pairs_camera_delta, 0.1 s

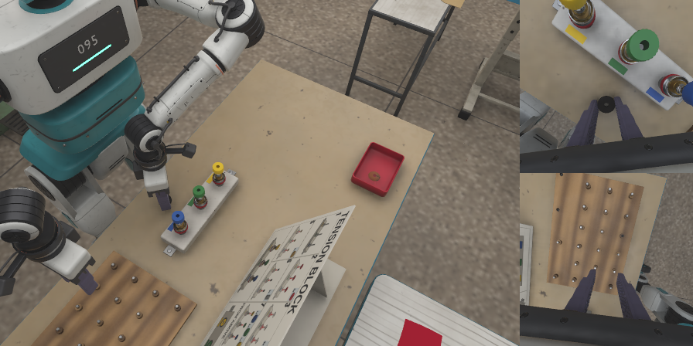R -343 205 786, -3 57 82, -88 -40 24, 42. L -241 65 1047, -3 56 83, 24 81 -54, 33. Base. Camera 915, 3 -56 -83

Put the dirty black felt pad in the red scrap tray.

R: position x=+0 y=+0 z=+0 | L: position x=+0 y=-7 z=-10 rotation rx=+0.1 ry=+0.0 rz=+0.0 grip=-6 | base forward=+0 left=+0 turn_left=+0.0
